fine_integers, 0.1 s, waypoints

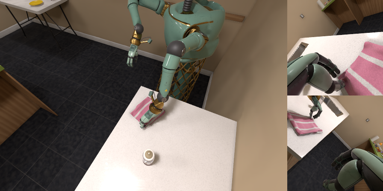R 383 30 133, 0 0 -100, 77 64 0, 36, tips 13 15 104, 18 64 105, 3 64 105. L 432 403 27, -1 0 -100, -92 -39 1, 17, tips 13 -24 104, 17 -54 105, 4 -54 105. Camera 539 676 714, -19 -54 -82, -94 33 0
38286,2997,13330,-13253,-28462,-44,3596,1273,1521,10449,1777,6358,10536,329,6395,10517,43218,40314,2720,26161,-17242,-101,1683,1313,-2448,10432,1732,-5369,10483,351,-5413,10499

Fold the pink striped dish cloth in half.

38311,2998,13319,-13147,-28540,-80,3612,1218,1432,10471,1774,6364,10534,333,6415,10507,43247,40291,2086,26159,-17244,-94,1659,1310,-2424,10435,1730,-5376,10482,353,-5420,10496
